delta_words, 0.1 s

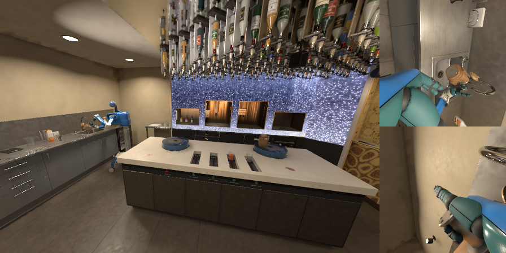R -2348 645 2783, 19 -41 -89, -84 -54 7, 0, tips 73 91 79, 22 46 87, 5 39 81. L -2023 457 2544, -57 -20 80, 42 -91 7, 96, tips 15 12 123, 21 -106 124, 4 -106 125. Base. Camera 1786, 0 24 97, 100 -2 0

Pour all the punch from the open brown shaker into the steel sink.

R left 8 up 9 away 9 tipnear 4 tipright 3t491505501i500499494m500500496 L right 1 up 1 tipaway 0 B500500500
